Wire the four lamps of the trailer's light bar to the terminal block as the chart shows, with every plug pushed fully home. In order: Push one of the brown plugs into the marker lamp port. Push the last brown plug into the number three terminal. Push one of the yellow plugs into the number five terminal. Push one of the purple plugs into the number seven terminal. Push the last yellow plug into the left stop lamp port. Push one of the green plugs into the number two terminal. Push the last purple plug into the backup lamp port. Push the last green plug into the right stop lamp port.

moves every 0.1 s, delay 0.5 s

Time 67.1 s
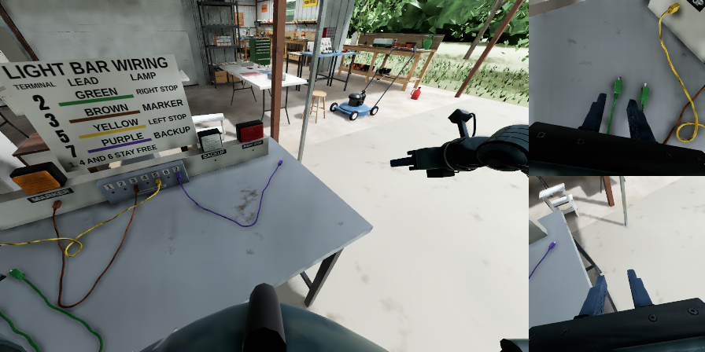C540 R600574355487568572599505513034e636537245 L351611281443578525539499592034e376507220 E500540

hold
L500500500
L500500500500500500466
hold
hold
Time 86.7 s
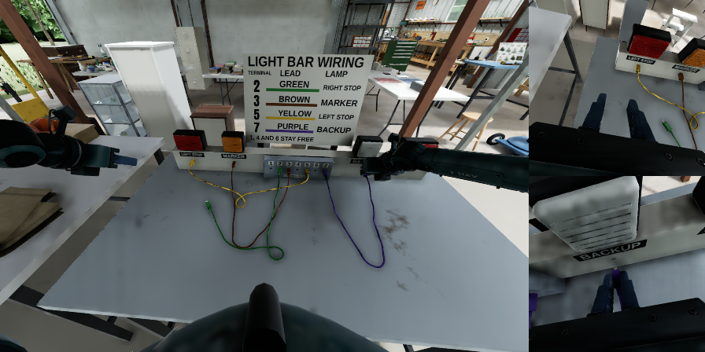C540 R597604381501577563599505491012e622537279 L407576357513568572598499483034e379504250 E500540

R501499506
R501500506
R501498507
R502498508
R502499509
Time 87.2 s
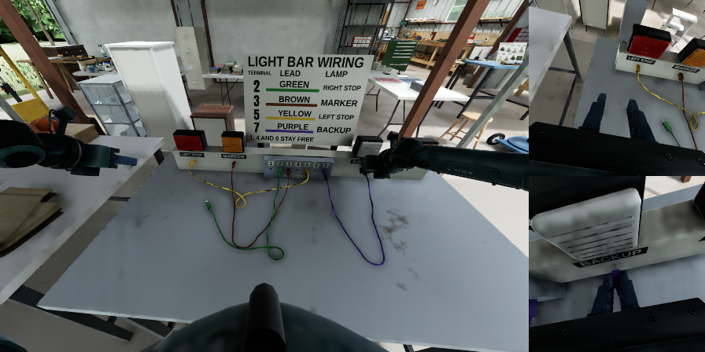C540 R597603383501577563599506491012e621537280 L407576357513568572598499483034e379504249 E500540

R502499511
R502499511
R500501501500500500500
R501500501501500500500
hold
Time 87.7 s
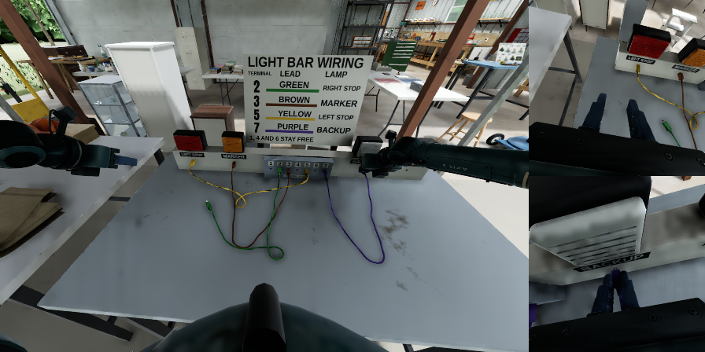C540 R598604385501579562599506491012e619537283 L407576357513568572598499483034e379504250 E500540

hold
hold
hold
R501498501501500500500
R501498500
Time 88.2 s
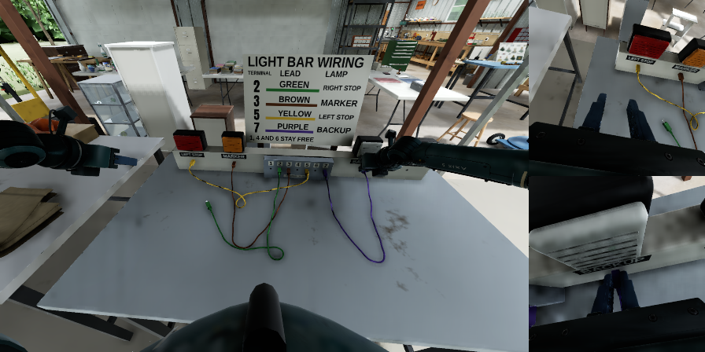C540 R598604385501578562599506491012e619537283 L407576357513568572598499483034e379504250 E500540

hold
hold
R500498500501500500514
R500498500501500500513
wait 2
R500496495
R498488487
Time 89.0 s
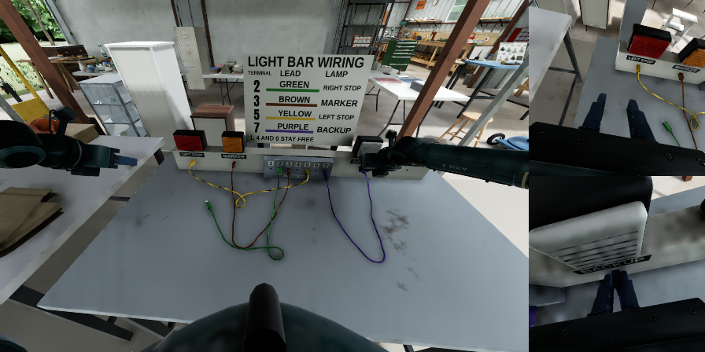C540 R598604385501578562599506492012e619537282 L407576356513568572598499483034e379504249 E500540

R491481480
R480479476
R467481477
R455484480500499499500e496490504
R448489482499497499500e491491511
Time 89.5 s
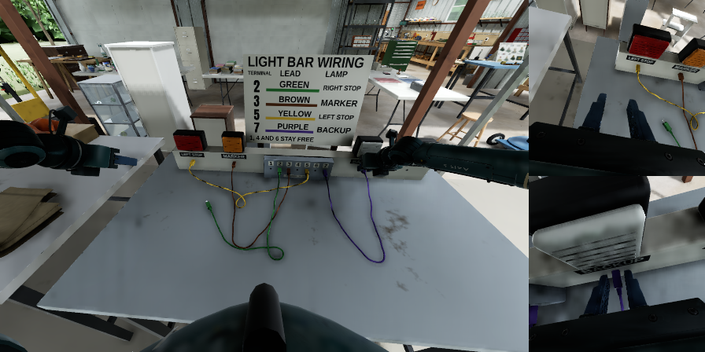C540 R598603385501578563599506492025e620537281 L407576356513568572598499483034e379504249 E500540

R445492482499495500500e489492513
R445493483500492500509e488494514
R444493484500490500500e486495516
R443493485500490500500e482494519
R443494485500489500500e479493520
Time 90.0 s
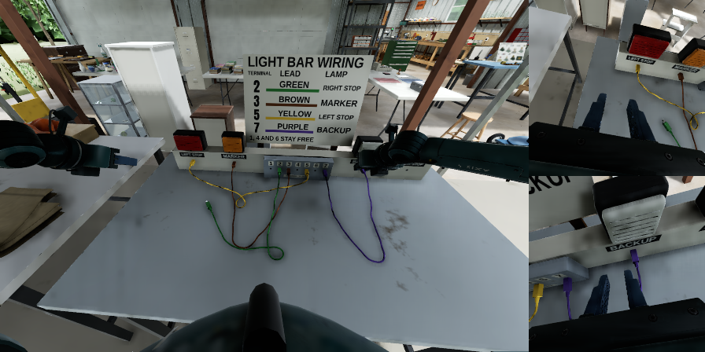C540 R584593374501577563600506492025e623533277 L407576357513568572598499483034e379504250 E500540

R443495484500489500500e478494520
R444498483500489500500e475497521
R444500483500489500500e473498521
R445501483500490500500e470498521
R445502482500490501500e469499520
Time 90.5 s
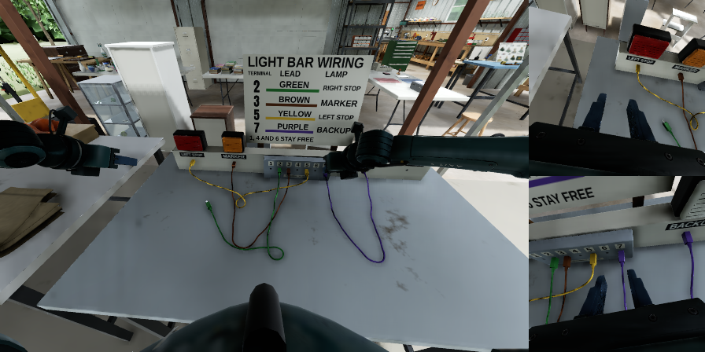C540 R554589365492577563600505506034e616529285 L407576357513568572598499483034e379504250 E500540

R444502480500489501500e466500519
R444504480500489500500e462503519
R444506482500489500500e459505518
R444507482500490500500e458506516
R445508482500491500500e457505513
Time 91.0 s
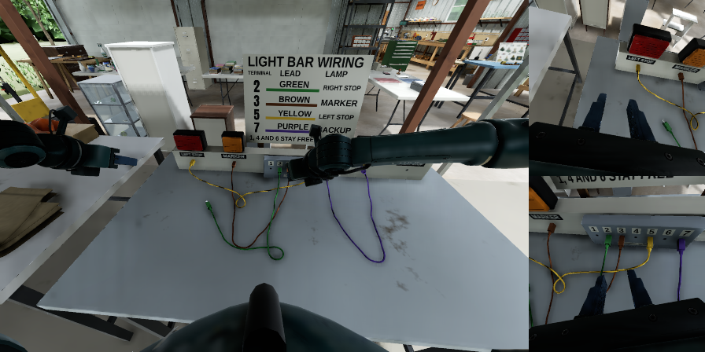C540 R524587356481577560597504525034e602527296 L407576356513568572598499483034e379504250 E500540

R445508483500494500500e453507511
R446507487500496501500e451508508
R449511492e452511505
R456519499e456516502
R466523505
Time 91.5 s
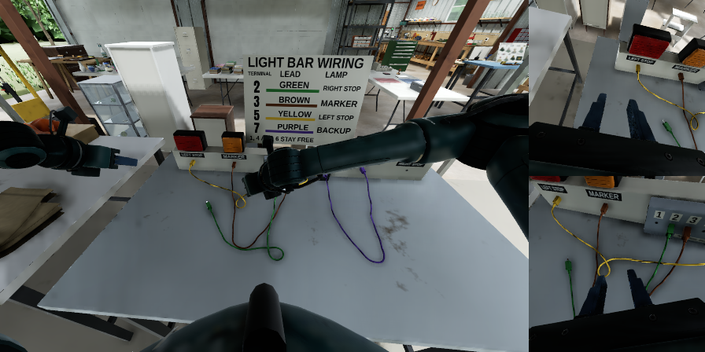C540 R494590346469577555590504544034e582529306 L407577357513568572598500483034e379504250 E500540

R479521509
R490515509
hold
hold
hold
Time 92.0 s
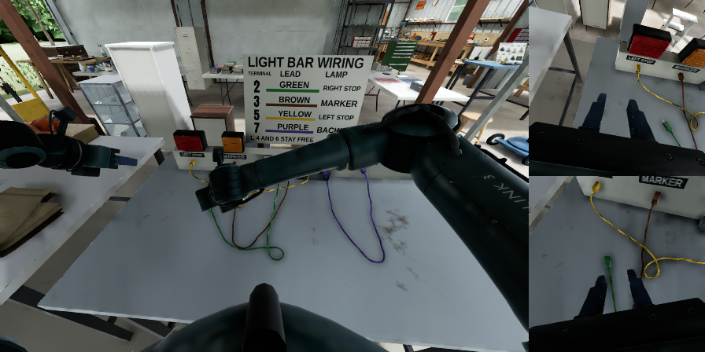C540 R466596341465577553587505549034e556534310 L407577357513568572598499483034e379504250 E500540

R498504503
R495509507
R492515509500499499500
R491518511
R490519512500499500500
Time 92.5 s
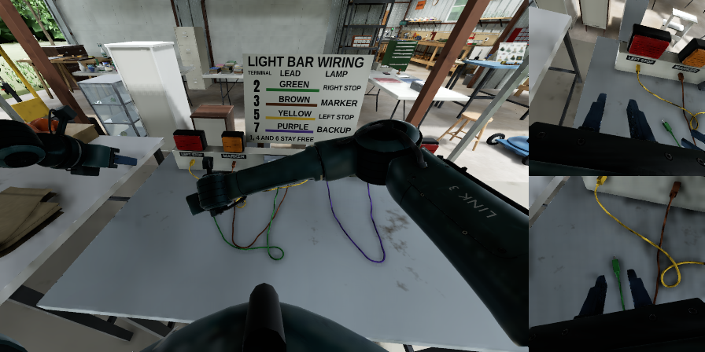C540 R460602344465577553587505549034e550539310 L407576357513568572598499483034e379503250 E500540

R492518512
R494513509
R496508506
hold
hold
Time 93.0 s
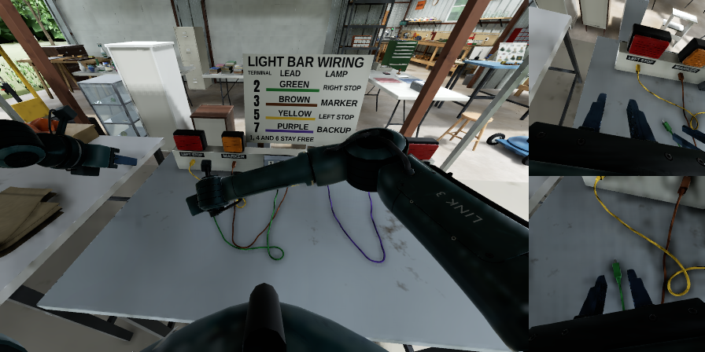C540 R457608347466578553586504550034e546543309 L407576357513568572598499483034e379503250 E500540

hold
R501500501500500500466
hold
hold
hold
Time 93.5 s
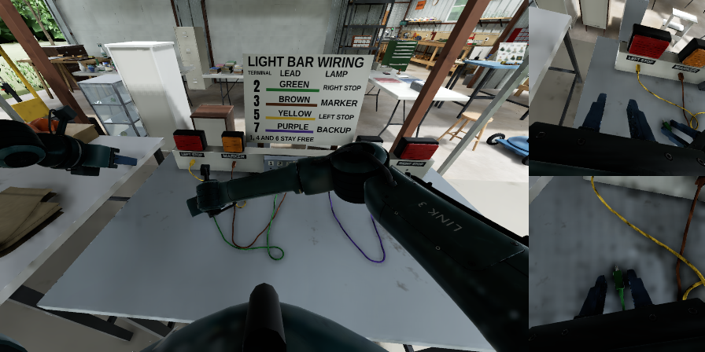C540 R454614351465578553586504551034e542548308 L407576357513568572598499483034e379503250 E500540

hold
hold
hold
hold
R499488499
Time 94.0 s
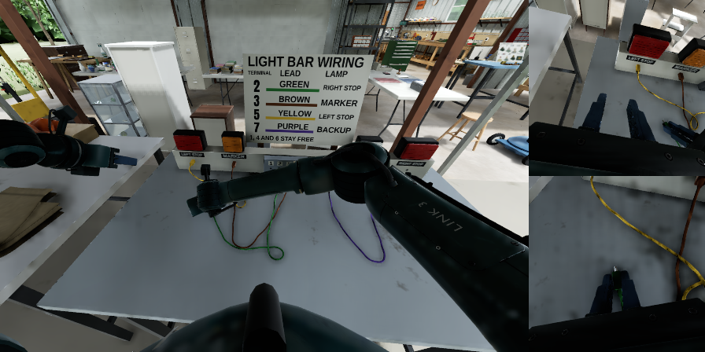C540 R454614351465578553586504551013e543548308 L407576357513568572598499483034e379503250 E500540

R500475498e502483502
R506464499e511475504
R515458501e519472504
R529458503e532471504
R539462503e542473502
R547471504499501500500e547478499
R551477505499502500500e549482496
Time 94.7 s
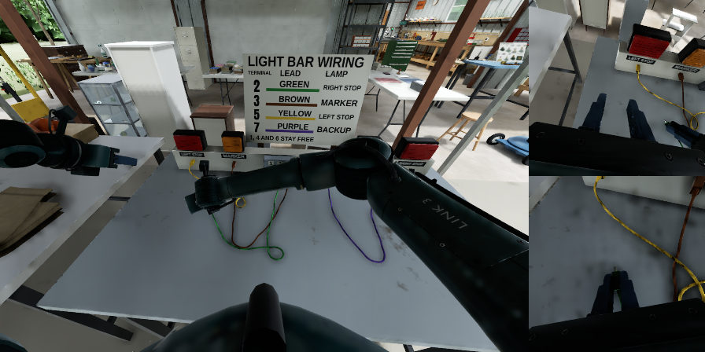C540 R454609351465578553586504551011e543544309 L407576356513568572598499483034e379503250 E500540

R554480506500503500500e549485493
R555480505500505500500e549485489
R555479505500506500500
R555479504499507499500
R557480505499508499500
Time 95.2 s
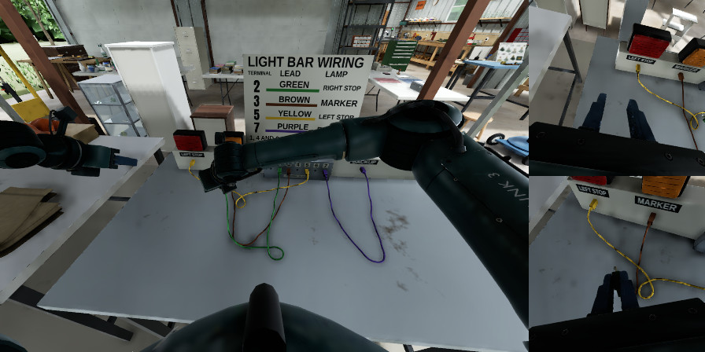C540 R470589352465577553586505550011e561530310 L407576356513568572598499483034e379503250 E500540

R558482505500508500500e543491477
R559484505500508500500e542493474
R559487505499508500500e539497473
R558491505499508499500e537501472
R558493505500508499500e534502471
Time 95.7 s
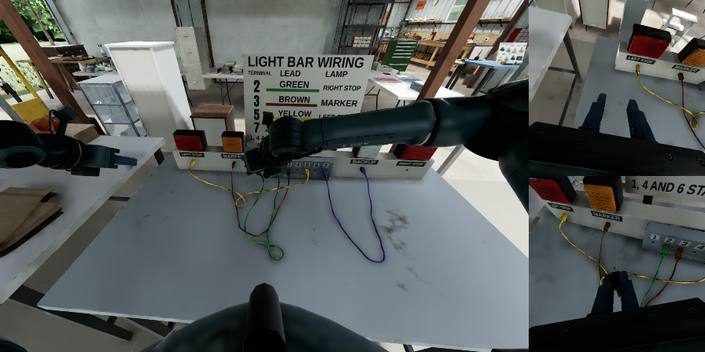C540 R499578354470577556590505542011e587523303 L407576356513568572598499483034e379503250 E500540

R557497505500508500500
R557501506500508500500
R559504504500508500500
R559505503500508500500
R558508503500508500500e521509470
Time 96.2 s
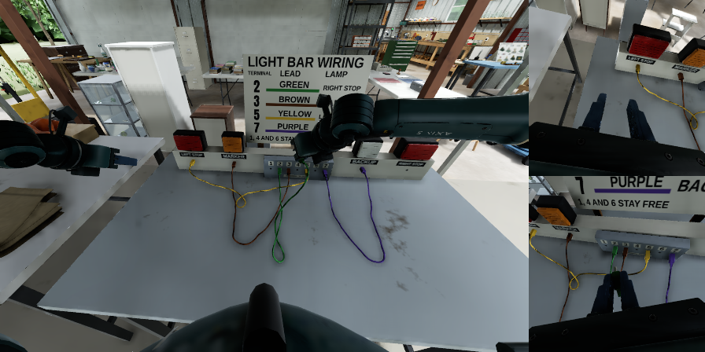C540 R531570357478578559596505529011e609521289 L407576357513568572598499483034e379503250 E500540

R557512505500508499500
R555514505500508499500
R555517503500508500500
R556518503500507500500
R557519503500507500500
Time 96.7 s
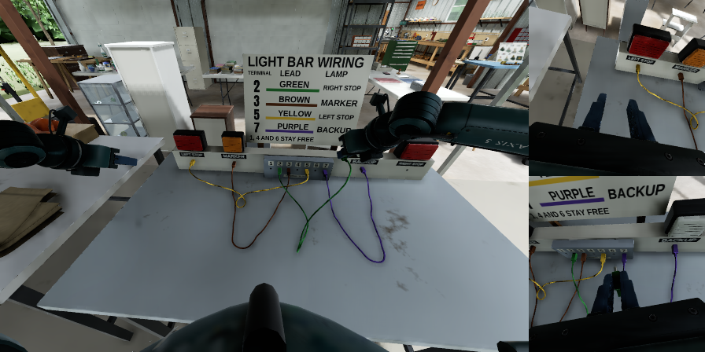C540 R562570359486578562599506515011e624527273 L407576357513568572598499483034e379503250 E500540

R557520504500507500500
R556521504500506500500
R554520503500504500500
R553519503e502504492
R552521507500501500500e500501500
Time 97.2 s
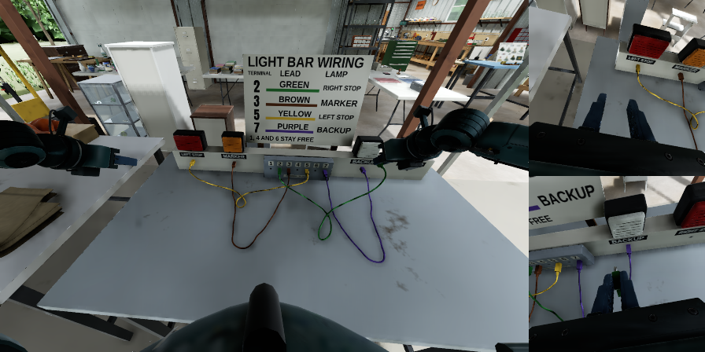C540 R592578361495578563600505501011e632533260 L407576357513568572598499483034e379504250 E500540

R549523512
R536528520
R522528528
R509521529
R502513524
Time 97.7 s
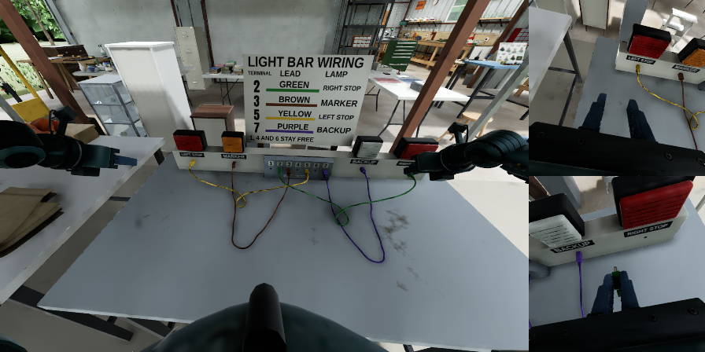C540 R622589363500578563600506492011e634537253 L407576357513568572598499483034e379503250 E500540

R499505514
hold
R500500500
hold
hold
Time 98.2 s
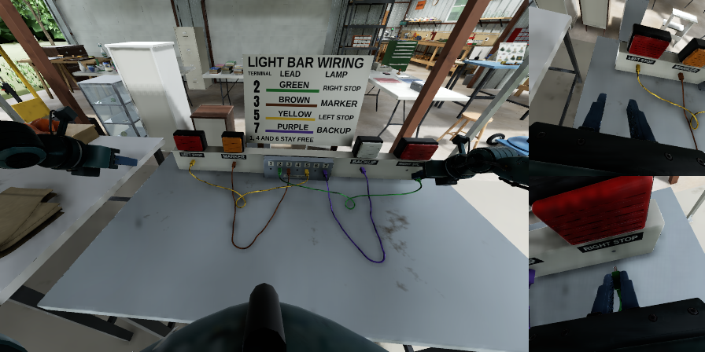C540 R639602373501578563599506492011e630540265 L407577356513568572598499483034e379504250 E500540

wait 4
R501500501
R502499503
R502499504
R501500503
R500500503
R501500504
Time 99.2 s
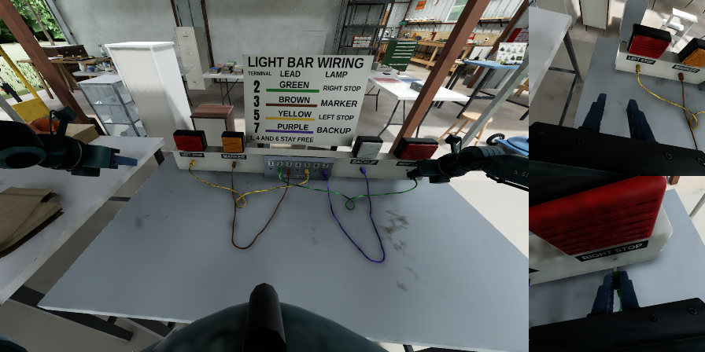C540 R639604377501578563599506492011e628541269 L407577357513568572598499483034e379504250 E500540

R501499505
R501499506
R500500506
R499501505500500499500
R500500506
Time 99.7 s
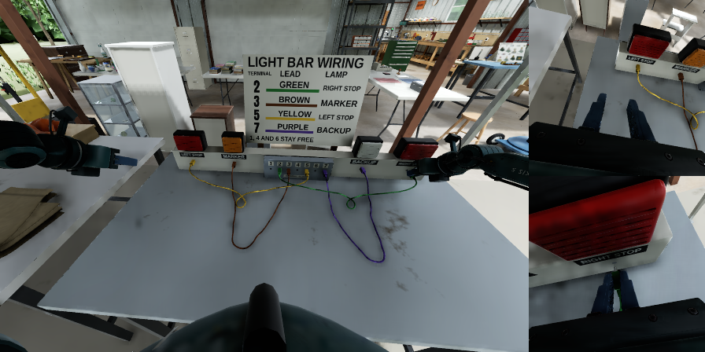C540 R640603379501578563599506492011e627542271 L407577357513568572598499483034e379504250 E500540

R500500507
R501500509
R501500510
R501500511
R501500511
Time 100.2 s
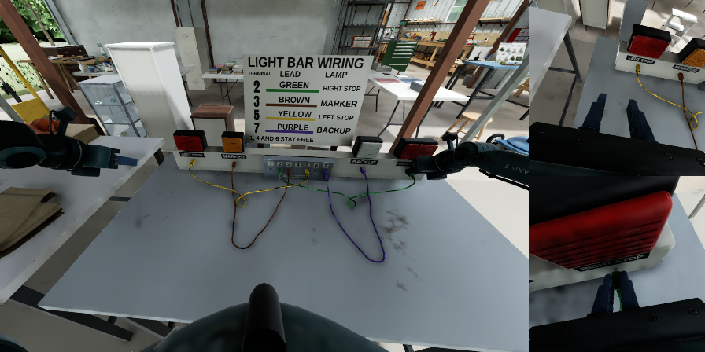C540 R640604381501578562600505492011e626542273 L407577357513568572598499483034e379504250 E500540

R500500501501500500500
hold
R500500501
hold
hold
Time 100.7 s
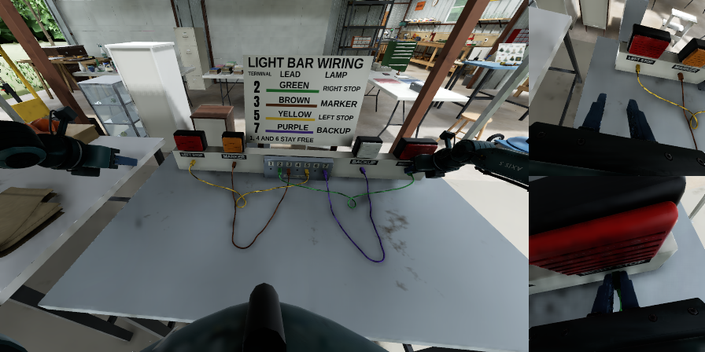C540 R640604383501579561600505492011e624543276 L407576357513568572598499483034e379504250 E500540

hold
R500500501502500500500
R500500500
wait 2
R500500500500500500515
R500500500500500500513
